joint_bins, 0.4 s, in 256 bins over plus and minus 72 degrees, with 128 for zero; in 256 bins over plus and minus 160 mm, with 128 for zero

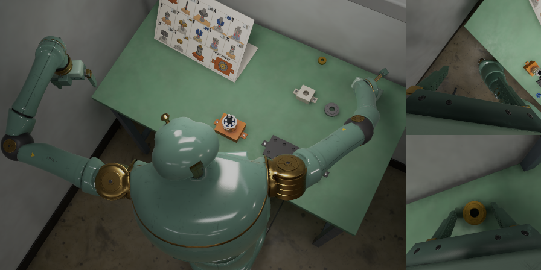R joints 60 54 -99 42 86 -28 -131, 513 -635 868, 43 -31 -85, -60 -80 0, 78. L joints 106 74 -82 103 153 -141 85, 394 419 1250, 0 0 -100, 0 -100 0, 110. Torso joints 449. Base. Camera -265 -117 2548, 34 8 -94, 0 -100 -9

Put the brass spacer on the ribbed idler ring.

128 127 129 127 130 128 126 31 128 128 128 128 128 128 128 255 128 128 128 128
